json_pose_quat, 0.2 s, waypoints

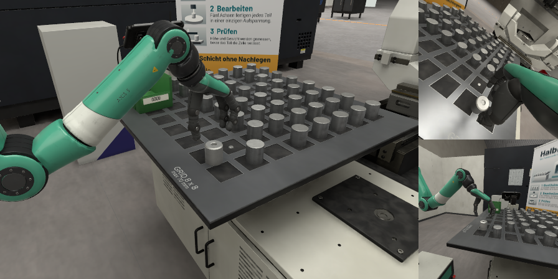R 704 -11 104, -1 0 -100, 99 14 -1, 78, tips 22 11 153, 30 108 155, 6 110 154. Camera 348 -587 439, 46 75 -48, 85 -53 -2
{"arm": {"position": [0.704, -0.011, 0.104], "rotation": [0.003, -0.657, -0.754, 0.004], "gripper": 0.078, "thumb": [0.022, 0.011, 0.153], "index": [0.030, 0.108, 0.155], "middle": [0.006, 0.110, 0.154]}}

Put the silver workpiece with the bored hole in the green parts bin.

{"arm": {"position": [0.704, -0.011, 0.099], "rotation": [0.002, -0.656, -0.754, 0.002], "gripper": 0.081, "thumb": [0.022, 0.007, 0.153], "index": [0.030, 0.109, 0.155], "middle": [0.006, 0.109, 0.154]}}
